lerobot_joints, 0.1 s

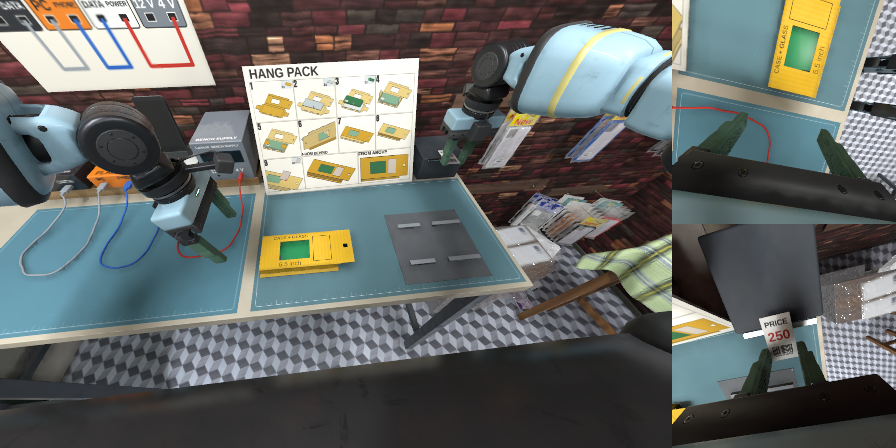R joints 131 37 -116 59 109 -81 18, 640 -360 94, 0 0 -100, 1 -100 0, 36. L joints 143 45 -121 113 110 -63 -31, 464 182 91, 0 -21 -98, -100 0 0, 97. Torso joints 407. Base. Head -6 52. Camera 188 -8 445, 61 -7 -79, -11 -99 0
{"right_j1.pos": 131.4, "right_j2.pos": 36.6, "right_j3.pos": -116.4, "right_j4.pos": 59.1, "right_j5.pos": 109.4, "right_j6.pos": -81.3, "right_j7.pos": 17.6, "right_grip.pos": 32, "left_j1.pos": 143.3, "left_j2.pos": 45.2, "left_j3.pos": -120.7, "left_j4.pos": 113.3, "left_j5.pos": 109.7, "left_j6.pos": -62.7, "left_j7.pos": -31.2, "left_grip.pos": 89, "t1.pos": 406.7, "forward.pos": 0.0, "left.pos": 0.0, "turn_left.pos": 0.0, "pan.pos": -6.1, "tilt.pos": 51.9}

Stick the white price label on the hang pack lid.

{"right_j1.pos": 129.7, "right_j2.pos": 38.1, "right_j3.pos": -116.2, "right_j4.pos": 63.1, "right_j5.pos": 108.1, "right_j6.pos": -79.9, "right_j7.pos": 20.1, "right_grip.pos": 30, "left_j1.pos": 140.8, "left_j2.pos": 44.5, "left_j3.pos": -121.7, "left_j4.pos": 112.7, "left_j5.pos": 108.7, "left_j6.pos": -61.1, "left_j7.pos": -31.3, "left_grip.pos": 89, "t1.pos": 418.9, "forward.pos": -0.1, "left.pos": -0.2, "turn_left.pos": 0.0, "pan.pos": -6.1, "tilt.pos": 51.9}
